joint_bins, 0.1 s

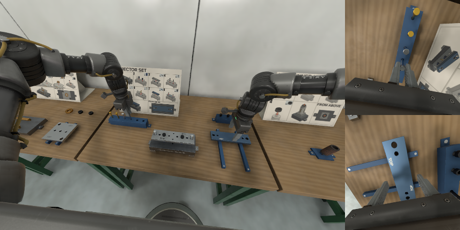R joints 109 34 -124 105 -64 9 -109, 519 -283 72, 0 0 -100, 100 -5 0, 76. L joints 110 31 -126 87 -66 18 52, 584 306 100, 0 0 -100, 100 -6 0, 13. Torso joints 730. Base. Camera 131 7 577, 69 6 -72, 9 -100 0

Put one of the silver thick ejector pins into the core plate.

128 128 128 128 128 128 128 176 132 128 129 127 124 132 126 28 128 128 128 128
